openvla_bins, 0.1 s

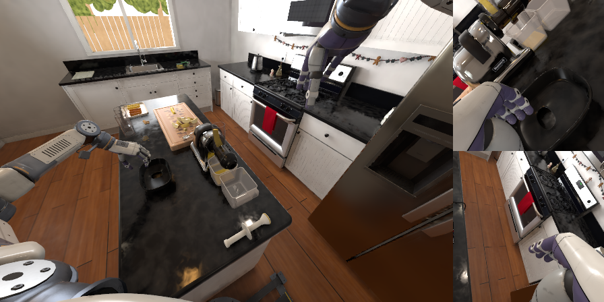R 184 -134 350, 0 75 67, 23 -65 73, 96, tips 15 -12 123, 21 106 124, 4 106 125, -13 107 122, -28 104 102. L -400 65 686, 5 74 67, -97 21 -16, 52, tips 15 -13 125, 21 -80 125, 4 -80 125, -12 -81 122, -28 -83 109. Base. Camera 610, 0 -75 -67

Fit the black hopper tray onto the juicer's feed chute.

128 128 128 128 128 128 255 128 128 128 128 128 128 128 128 128 128 128 128 128 128 128 128 137 135 128 129 129 138 128 128 128 128 128 128 128 128 128 128 128 128 128 128 128 128 128 128
